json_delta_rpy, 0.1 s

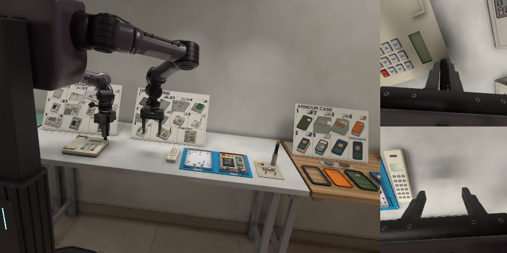R 443 -282 896, 0 0 -100, -10 99 0, 66. L 457 -29 837, 0 0 -100, 95 -31 0, 13. Base. Camera -756 -646 1400, 93 13 -34, 18 -98 9

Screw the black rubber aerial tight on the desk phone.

{"left": {"position": {"x": 0.1, "y": 0.4, "z": -0.1}, "rotation": {"roll": 0.0, "pitch": 0.0, "yaw": -5.9}, "grip": 0.08}}
